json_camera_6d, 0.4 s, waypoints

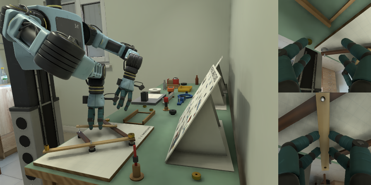R -176 136 819, -3 99 13, 11 13 -99, 12, tips 19 -15 129, 19 13 129, -19 14 130, -19 -14 130. L -91 62 968, -30 95 7, 34 17 -93, 60, tips 19 38 131, 19 -38 131, -19 -37 132, -19 38 131. Base. Camera 326, -5 -98 -20
{"right": {"position": [-0.176, 0.136, 0.819], "rotation": [0.994, 0.018, 0.110, 0.107, 0.130, -0.986], "gripper": 0.012, "thumb": [0.019, -0.015, 0.129], "index": [0.019, 0.013, 0.129], "middle": [-0.019, 0.014, 0.130], "ring": [-0.019, -0.014, 0.130]}, "left": {"position": [-0.091, 0.062, 0.968], "rotation": [0.892, 0.258, 0.371, 0.336, 0.171, -0.926], "gripper": 0.060, "thumb": [0.019, 0.038, 0.131], "index": [0.019, -0.038, 0.131], "middle": [-0.019, -0.037, 0.132], "ring": [-0.019, 0.038, 0.131]}, "base": [0.000, 0.000, 0.000]}

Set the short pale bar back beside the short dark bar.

{"right": {"position": [-0.176, 0.136, 0.816], "rotation": [0.987, 0.019, 0.162, 0.158, 0.131, -0.979], "gripper": 0.000, "thumb": [0.019, 0.002, 0.122], "index": [0.019, -0.015, 0.113], "middle": [-0.019, -0.015, 0.113], "ring": [-0.019, 0.017, 0.111]}, "left": {"position": [-0.091, 0.061, 0.968], "rotation": [0.892, 0.258, 0.371, 0.336, 0.172, -0.926], "gripper": 0.060, "thumb": [0.019, 0.037, 0.131], "index": [0.019, -0.038, 0.131], "middle": [-0.019, -0.037, 0.132], "ring": [-0.019, 0.038, 0.131]}, "base": [0.000, 0.000, 0.000]}
